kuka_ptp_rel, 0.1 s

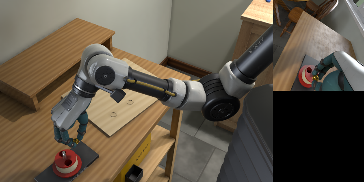R joints 22 3 96 23 -86 -29, 530 -190 933, -1 0 -100, 83 56 -1, 8, tips 15 35 124, 24 59 126, 6 57 125, -10 43 56, -22 42 51. Torso joints 435. Camera 433 301 1548, -9 -73 -68, -99 12 1

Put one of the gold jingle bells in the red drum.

PTP_REL {A1 1.32, A2 -0.70, A3 -2.81, A4 0.05, A5 0.72, A6 -1.69}
GRIP(0.0)
